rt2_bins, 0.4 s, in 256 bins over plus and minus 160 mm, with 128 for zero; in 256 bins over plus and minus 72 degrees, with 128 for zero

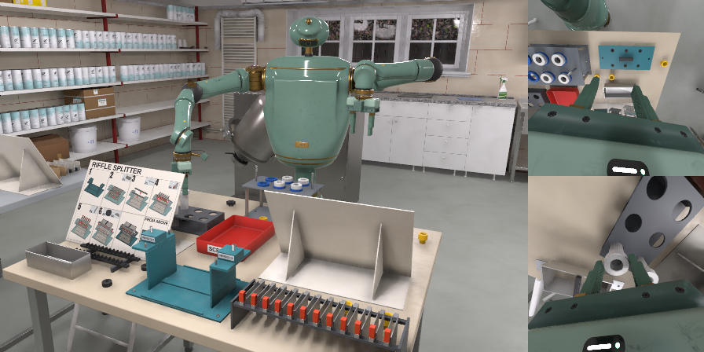R 491 -408 131, 0 0 -100, 85 53 0, 45. L 381 251 375, 0 0 -100, 42 91 0, 58. Base. Camera 2051 271 663, -94 -22 -27, -23 97 1

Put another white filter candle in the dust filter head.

0 128 128 128 128 128 128 171 128 128 128 128 128 128 121 128 128 128
